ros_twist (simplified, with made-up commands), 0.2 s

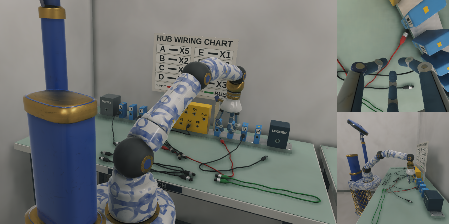R 668 -37 98, 4 5 -100, 62 -78 -2, 28, tips 0 -22 147, 19 11 147, -19 11 147. Base. Camera -480 -447 545, 80 51 -31, 55 -83 6

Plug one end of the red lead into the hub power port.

twist: {linear: {x: 0.017, y: 0.017, z: -0.086}, angular: {x: -0.01, y: 0.02, z: 0.02}}
gripper: {position: 0.028}
thumb: {thumb_x: 0.000, thumb_y: 0.000, thumb_z: 0.000}
index: {index_x: 0.000, index_y: 0.000, index_z: 0.000}
middle: {middle_x: 0.000, middle_y: 0.000, middle_z: 0.000}
cmd_vel: {linear: {x: 0.000, y: 0.000}, angular: {z: 0.00}}
